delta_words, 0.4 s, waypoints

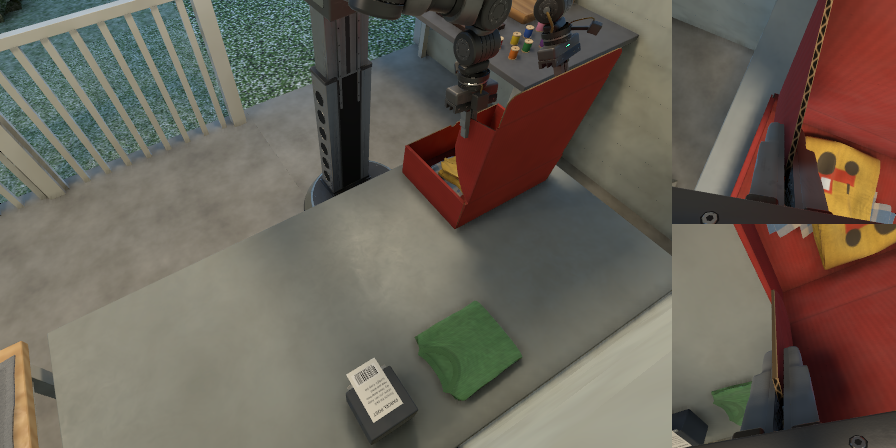R 295 682 751, 8 97 -21, 93 0 36, 3. L 581 679 909, 33 85 -41, -78 0 -63, 3. Base. Camera 1777, -4 82 58, 100 5 0

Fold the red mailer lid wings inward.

R left 1 down 1 away 5 tipnear 1 tipright 1 open 1 L left 3 down 4 away 4 tipnear 1 tipright 1 open 2 B500500500
